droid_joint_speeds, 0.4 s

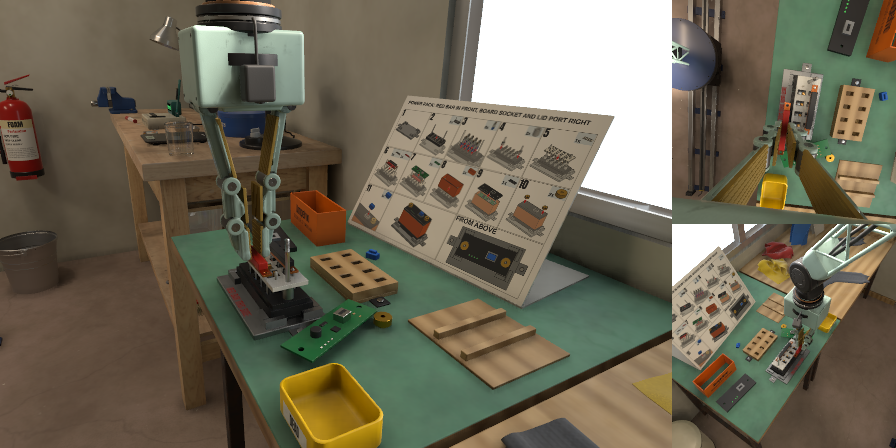R joints 17 42 102 -1 35 74, 778 -231 117, 0 -1 -100, 100 0 0, 11. Torso joints 155. Camera 620 -736 325, 46 82 -34, 88 -48 2

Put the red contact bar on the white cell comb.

[-0.12, 0.06, -0.10, 0.00, 0.04, 0.12, 1.00, 0.000]
